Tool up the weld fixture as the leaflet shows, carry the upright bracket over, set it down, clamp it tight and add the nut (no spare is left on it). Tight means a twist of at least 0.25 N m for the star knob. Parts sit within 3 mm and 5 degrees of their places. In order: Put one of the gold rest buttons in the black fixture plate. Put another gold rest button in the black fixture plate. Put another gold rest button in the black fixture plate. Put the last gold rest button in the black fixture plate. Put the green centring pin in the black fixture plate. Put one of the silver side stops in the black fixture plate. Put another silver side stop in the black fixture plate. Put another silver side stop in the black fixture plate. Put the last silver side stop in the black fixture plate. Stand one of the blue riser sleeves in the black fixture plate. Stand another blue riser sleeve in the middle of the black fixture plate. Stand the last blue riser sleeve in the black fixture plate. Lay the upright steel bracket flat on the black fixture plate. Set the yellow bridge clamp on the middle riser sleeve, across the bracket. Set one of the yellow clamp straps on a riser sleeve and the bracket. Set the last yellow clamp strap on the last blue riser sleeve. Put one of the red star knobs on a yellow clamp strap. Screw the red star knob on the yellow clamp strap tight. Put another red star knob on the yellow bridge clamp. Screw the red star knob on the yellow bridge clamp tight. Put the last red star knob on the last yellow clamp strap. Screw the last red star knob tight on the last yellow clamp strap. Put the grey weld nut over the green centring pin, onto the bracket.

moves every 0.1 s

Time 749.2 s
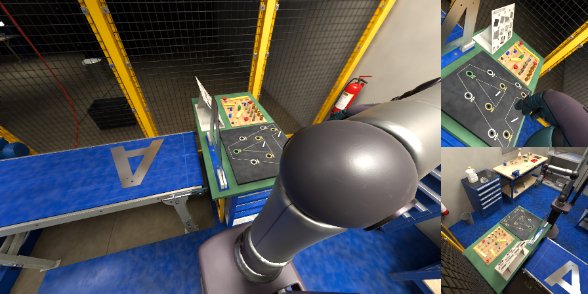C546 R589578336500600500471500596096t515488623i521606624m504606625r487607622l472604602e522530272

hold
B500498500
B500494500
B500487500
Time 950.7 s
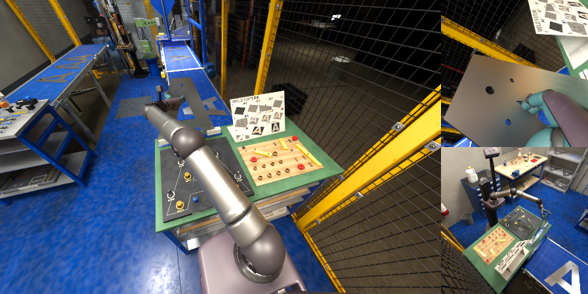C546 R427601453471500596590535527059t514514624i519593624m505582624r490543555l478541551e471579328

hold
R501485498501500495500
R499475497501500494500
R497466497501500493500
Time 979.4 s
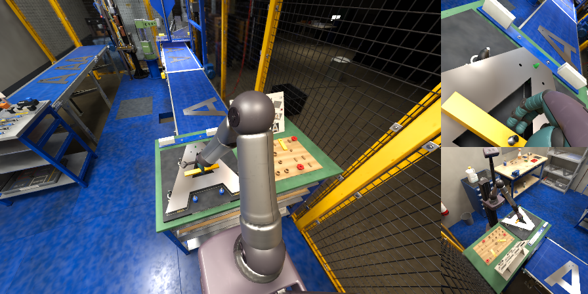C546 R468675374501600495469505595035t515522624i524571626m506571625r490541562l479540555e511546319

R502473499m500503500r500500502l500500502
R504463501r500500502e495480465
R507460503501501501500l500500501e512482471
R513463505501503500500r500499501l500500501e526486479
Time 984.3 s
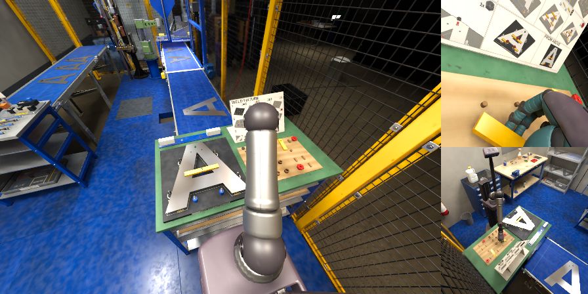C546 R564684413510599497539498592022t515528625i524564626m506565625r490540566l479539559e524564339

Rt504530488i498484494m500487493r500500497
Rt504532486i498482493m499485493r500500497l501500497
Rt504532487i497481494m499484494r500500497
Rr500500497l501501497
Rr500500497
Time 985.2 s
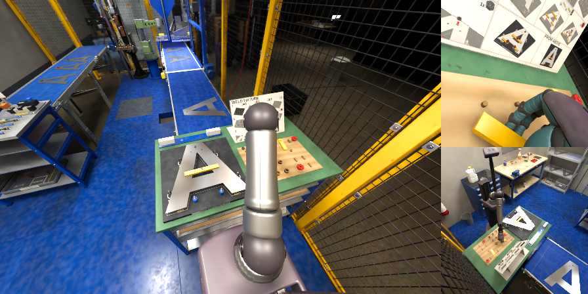C546 R564684413510599497539498592020t515529624i524563626m507564625r490541558l479540553e524564339

R500494499t503526491i498486495m499488495r500501498
R500484499l500501499e525486487
R501470499t503525491m499489495r499501499l500501499e540477475
R501455499r499501499e548471465
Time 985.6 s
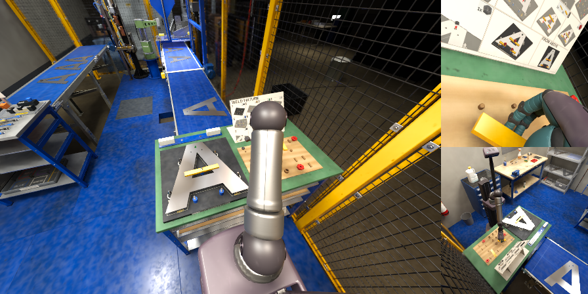C546 R564682413510599497539498592020t515528624i525563626m507564625r490542557l478541551e529561336

R498444496500501500500e541468459
R494438491500504500500
R488443480500509500500
R480454469500515500500t503526490i497486495m499488495
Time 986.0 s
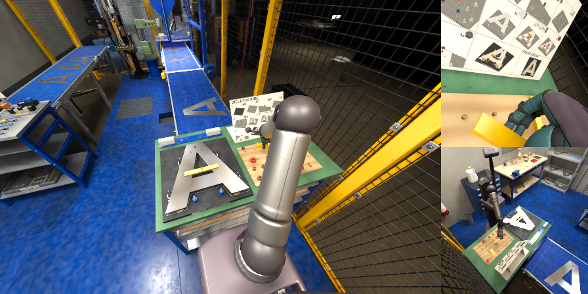C546 R563663411510599497543498590020t515528624i525563626m507564625r490543556l478541551e538550323

R475468461500519501500
R473478457500521501500
R476485460500520500500t504527490
R480490466500517500500t504528489i497485494m499487494
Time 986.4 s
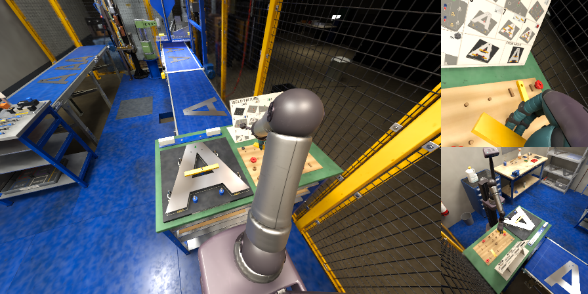C546 R555654398509600496561498579020t515528624i524563626m507564625r490543556l478541551e530542313

R486494476500512500500
R492496486
Rt504531488i498483494m499486494
Rt504532487i498482494
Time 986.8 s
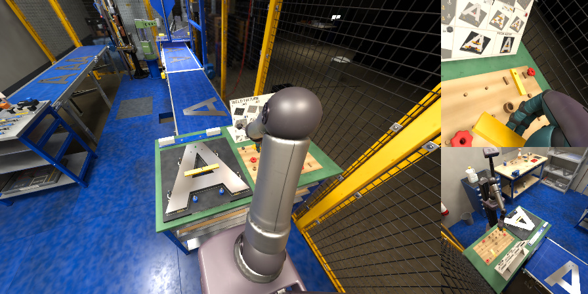C546 R551652392508600495569498572020t515529624i523564626m507564625r490543556l478541551e527540309

R500499498499500500500t504533486m499485493
Rt504532487
R501499499t504531488i497483494m499486494
hold
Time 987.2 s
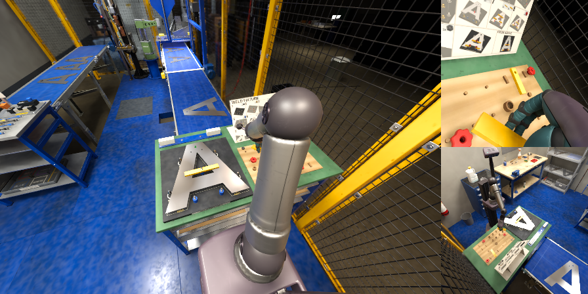C546 R551652392509599494569498572020t515529624i524563626m507564625r490543556l478541551e527540309

Rt504529489i497484495m499487495 B500499500
Rt503528489 B503491501
Ri498485495m499488495 B508476502
Rt503527490 B512463503
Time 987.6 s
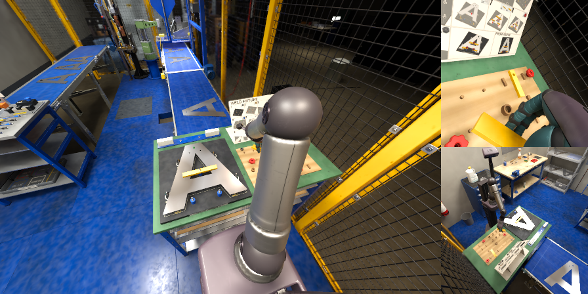C546 R552652393509599494569498572020t515528624i524563626m507564625r490543556l478541551e527540309

Rt503526491i498486495 B513459503
Rt503525491m499489495 B511466503
B507481502
hold
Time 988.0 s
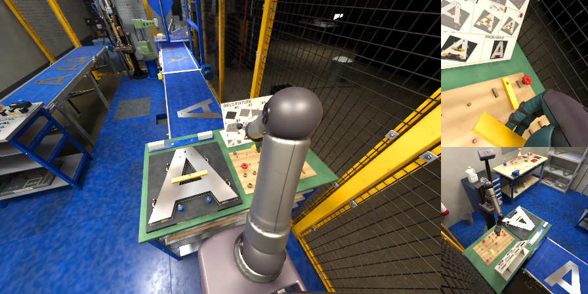C546 R550653392508599494569499572020t515528624i524564626m507564625r490543556l478541551e525540308

hold
Rt503527490m499488495
hold
hold
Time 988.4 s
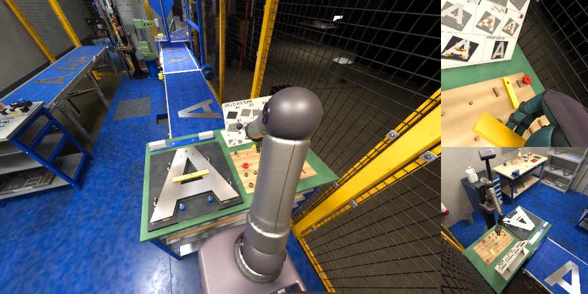C546 R551652392508599494569498572020t515529624i524564626m506564625r490543556l478541551e527540309

hold
hold
R498499498
R488499491500497500500
R475500483500493501500
